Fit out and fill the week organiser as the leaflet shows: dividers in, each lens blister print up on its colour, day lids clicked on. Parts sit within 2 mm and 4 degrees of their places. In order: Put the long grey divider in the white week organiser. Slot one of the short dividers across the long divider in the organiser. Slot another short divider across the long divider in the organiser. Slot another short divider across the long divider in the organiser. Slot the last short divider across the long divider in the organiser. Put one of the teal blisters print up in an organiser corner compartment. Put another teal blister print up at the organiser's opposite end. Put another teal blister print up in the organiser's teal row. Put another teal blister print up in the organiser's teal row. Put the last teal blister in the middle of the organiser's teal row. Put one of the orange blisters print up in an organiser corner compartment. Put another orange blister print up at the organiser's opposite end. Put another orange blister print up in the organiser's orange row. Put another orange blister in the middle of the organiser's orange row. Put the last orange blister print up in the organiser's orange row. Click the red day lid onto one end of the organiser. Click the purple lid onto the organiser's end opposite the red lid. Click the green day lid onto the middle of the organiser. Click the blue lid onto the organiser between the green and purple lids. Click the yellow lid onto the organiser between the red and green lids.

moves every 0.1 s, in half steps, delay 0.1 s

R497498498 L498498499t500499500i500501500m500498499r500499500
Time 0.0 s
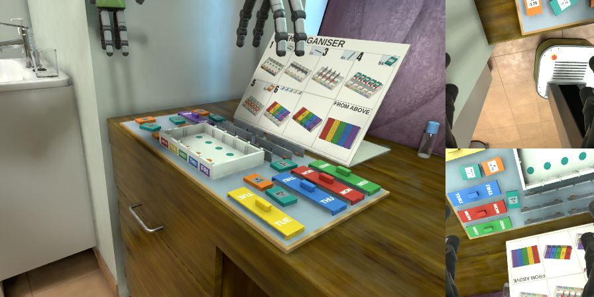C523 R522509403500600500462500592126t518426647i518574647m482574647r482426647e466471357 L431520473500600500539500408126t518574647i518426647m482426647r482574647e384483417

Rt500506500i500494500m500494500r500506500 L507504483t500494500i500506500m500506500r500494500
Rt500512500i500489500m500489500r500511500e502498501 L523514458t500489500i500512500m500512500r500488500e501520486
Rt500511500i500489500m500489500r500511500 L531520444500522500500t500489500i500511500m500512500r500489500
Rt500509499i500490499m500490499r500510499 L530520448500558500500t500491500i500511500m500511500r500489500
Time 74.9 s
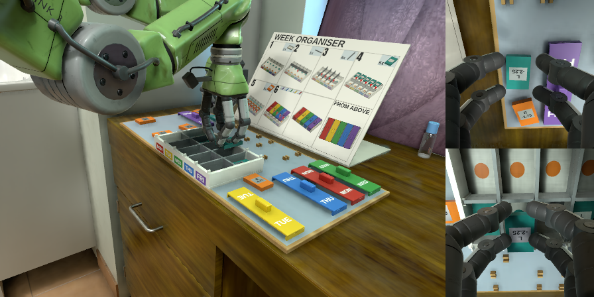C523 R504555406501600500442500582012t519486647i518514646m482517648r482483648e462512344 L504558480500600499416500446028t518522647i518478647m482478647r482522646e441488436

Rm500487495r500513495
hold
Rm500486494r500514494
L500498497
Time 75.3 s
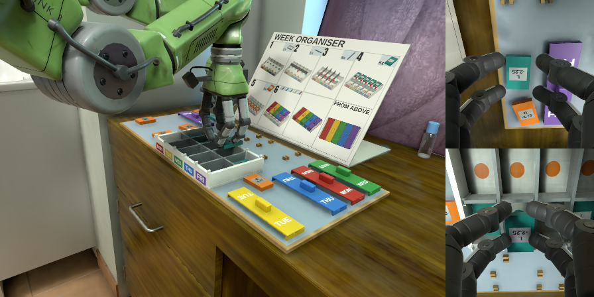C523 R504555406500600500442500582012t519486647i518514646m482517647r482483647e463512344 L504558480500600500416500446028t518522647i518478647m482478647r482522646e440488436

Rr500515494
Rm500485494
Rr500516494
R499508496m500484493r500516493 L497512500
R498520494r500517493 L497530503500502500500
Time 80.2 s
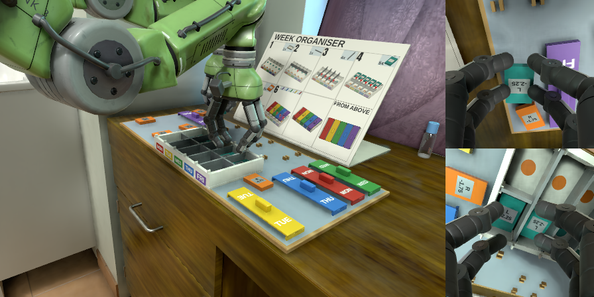C523 R512555396500600501405500530027t519478646i518522646m482521646r482479646e463510339 L503556476501600500407501464012t518514646i518486646m482483648r482517648e438490432

R547500441500390500500 L486476370500584503500m500509496
R547502441499390498500 L486490361500586503500m500510496
R542510448499402498500 L487500359498586501500r500490496
R533514461499418498500 L485502360498586501500m500511496e466532439
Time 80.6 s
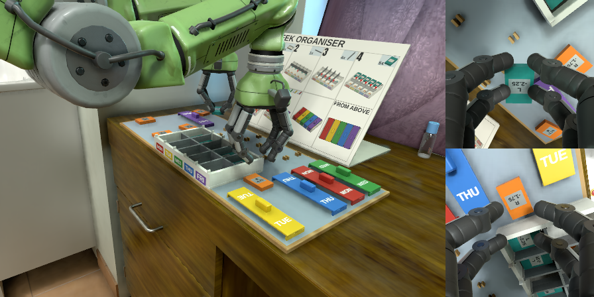C523 R521556386500600501406500465028t519478647i518521646m482522647r482478646e464508336 L501553452501600502401500515012t518514646i518486646m482483647r482517648e432494421

R519512476499448498500i500501500 L485502360498586504500r500489495
L485504363498586504500m500512496
L488510379498576501500r500488495
L489516401498562501500m500513495
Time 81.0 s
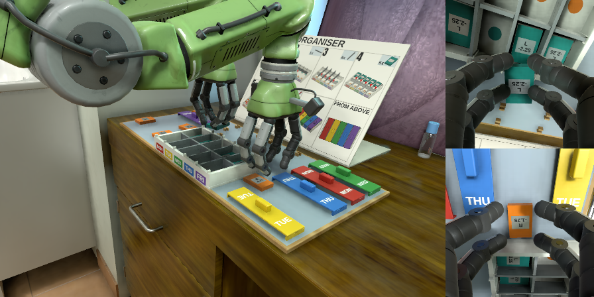C523 R524558382500600500421500438028t519478647i518522646m482522647r482478646e465507334 L499553424500600501427499568012t518514646i518486646m482483647r482517647e424500409

L492514438498540501500r500487495
L495508475m500514494
Lm500515494r500486495
hold
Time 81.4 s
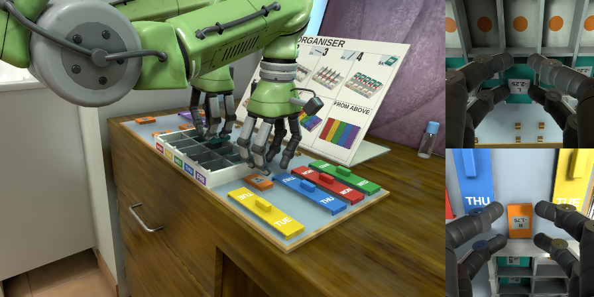C523 R524558382500600500421500438029t519478647i518522646m482522647r482478646e464507334 L498556414500600501444499583012t518514646i518486646m482483647r482517647e421502405

Lm500516494
Lr500485494
Lr500484494
R497498500 L497498500m500517493
Lr500483493
R497498500 Lm500518493
Lr500482493
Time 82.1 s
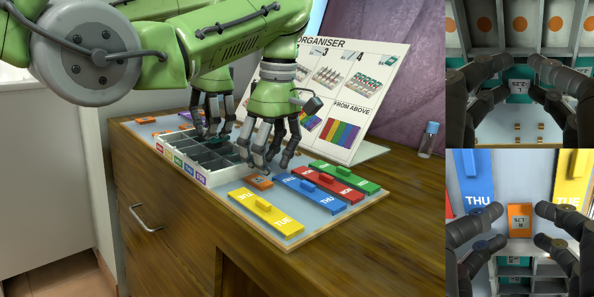C523 R524558382500600500421500438029t519478647i518522646m482522647r482478646e464507334 L497556414500600501444499583012t518514646i518486646m482483647r482517647e421502405

Lm500519492
R497504500 L498502501
R497522500e497504497 L500512503r500481492
R496536501e496506498 L500520503m500520491r500480492
R496536501 L498522501m500521491
R497526500 L498518501
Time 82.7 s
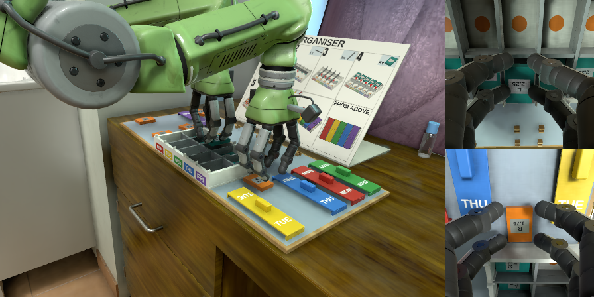C523 R524562382500600500421500438029t519478647i518522646m482522647r482478646e464508334 L498558414500600501444499583012t518514646i518486646m482483647r482517647e421503405

R499518498 Lr500479491
R499510498 Lm500522490r500478491
hold
R497500500 Lm500523490r500477490
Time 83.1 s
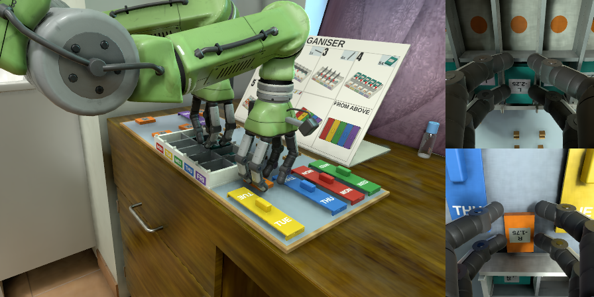C523 R524566382500600500421500438029t519478647i518522646m482522647r482478646e464509334 L498560415500600501444499583012t518514646i518486646m482483647r482517647e421504405

hold
hold
Rt500505500i500496500m500495500r500504500 Lt500505500i500495500m500519490r500481490
Rm500494500r500505500 Lt500511500i500489500m500512491r500488491
Rt500505500i500496500m500494500r500505500 Lt500513500i500486500m500506492r500493492
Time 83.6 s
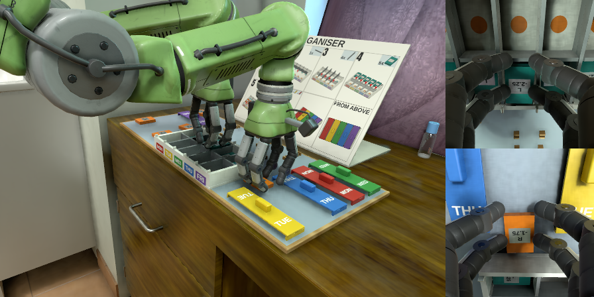C523 R524566382500600500421500438024t519480647i518521646m482520647r482480647e464509334 L498560415500600501444499583017t518517646i518484646m482483647r482517647e421504405

Rt500504500i500496500m500495500r500505500 Lm500504494r500495494
Rt500503500i500496500 Lm500503496r500497496
Rt500503499i500496499m500494498r500505498 Lm500502498r500499498
Rt500505498i500492497m500489496r500510496 Lt500501500m500499500r500501500
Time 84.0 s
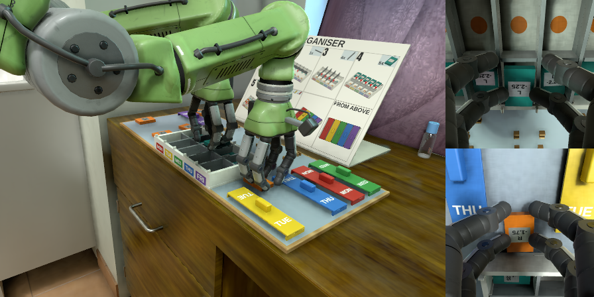C523 R524566382500600500421500438014t519485647i518516646m482517647r482482647e464509334 L498560415500600501444499583040t518528646i518472646m482481642r482518642e421504405

Rt499500500i500499500m500497499r500504499 Lm500498501r500502501
Rt500499501 Lm500495503r500505503
Rt500498501r500505499 Lm500492504r500508504
Ri500501501m500496499r500506499 Lm500492503r500508503
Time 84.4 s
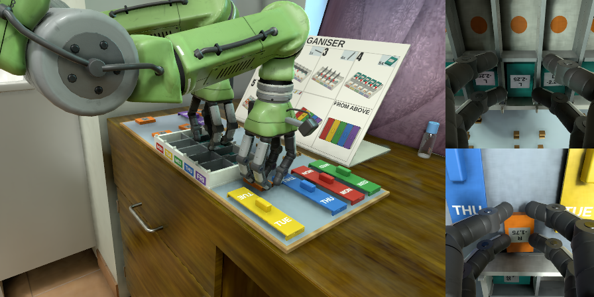C523 R524566382500600500421500438011t518486646i518513646m482517647r482482647e464509334 L498560415500600501444499583041t518529646i518471646m482478644r482522644e421504405

hold
Rm500495498r500507498
Rr500507498
Rm500494498r500508498
Rm500493498
Rr500509498
Rm500492497
Rr500509497
Rm500491497r500510497
Rm500490497r500510496
hold
Rm500489496r500511496
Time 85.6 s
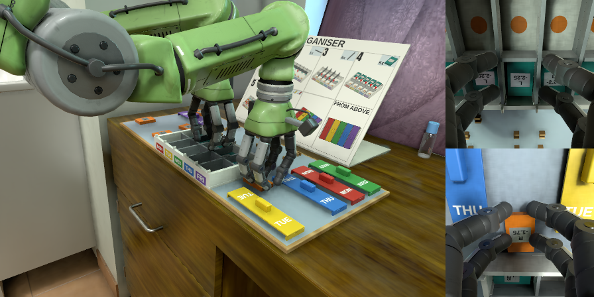C523 R524566382500600500421500438012t518486646i518514647m482517647r482483648e464509334 L498560415500600501444499583041t518529646i518471646m482472646r482528646e421504405

hold
Rm500489496r500512495
Rm500488496
hold
Rm500487496r500513495 L499498498498502501500
Rm500487495 L499488498498520501500
Rm500486495r500514494 L498478501499542498500
L498474501499570498500
